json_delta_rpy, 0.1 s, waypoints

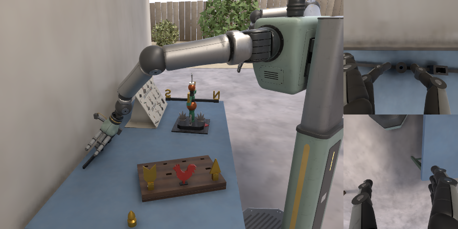R 459 -371 274, 0 0 -100, 76 65 0, 126, tips 0 -75 145, 23 74 147, 0 74 147, -23 74 147. L 632 596 35, 42 38 -82, 62 -78 -5, 43, tips 0 31 145, 23 -101 131, 0 -29 146, -23 -102 129. Base. Camera -440 1050 609, 71 -60 -36, -65 -76 -2

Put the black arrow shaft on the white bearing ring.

{"right": {"position": {"x": 0.1, "y": -0.8, "z": -0.4}, "ring": {"ring_x": 0.0, "ring_y": -0.1, "ring_z": 0.0}}, "left": {"position": {"x": 0.1, "y": 0.8, "z": -3.2}, "rotation": {"roll": 0.1, "pitch": 0.1, "yaw": -0.1}, "thumb": {"thumb_x": 0.0, "thumb_y": 0.4, "thumb_z": -0.7}, "index": {"index_x": 0.0, "index_y": -3.0, "index_z": -3.0}, "middle": {"middle_x": 0.0, "middle_y": 0.1, "middle_z": -0.1}, "ring": {"ring_x": 0.0, "ring_y": 0.0, "ring_z": -0.3}}, "base": {"forward": -0.2, "left": -0.2, "turn_left": 0.0}}
